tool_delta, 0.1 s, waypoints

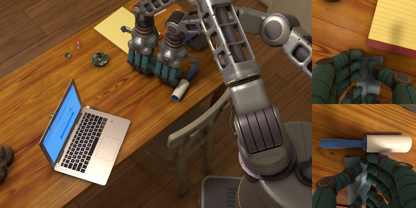R 105 1651 1228, -2 100 1, -48 0 -88, 12, tips 0 -20 230, 37 20 233, 0 21 233, -37 19 234. L -19 1651 1296, 1 100 -1, 48 0 88, 13, tips 0 21 229, 37 -18 233, 0 -21 234, -37 -23 234. Camera 1679, 2 84 54, 100 -2 0

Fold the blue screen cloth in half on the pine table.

R500500496499499500507t500495501i500503501m500503501r500503501 L500500496500500500508t500505502i500497501m500497501r500498500
